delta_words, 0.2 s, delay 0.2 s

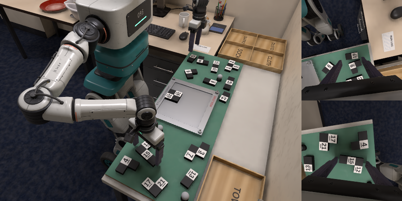R -20 743 439, 0 100 1, -71 -1 70, 112. L 246 680 1092, 0 100 0, 54 0 84, 79. Base. Camera 788, 0 72 69, 100 1 0

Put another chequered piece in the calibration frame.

R right 0 L down 18 B500500500
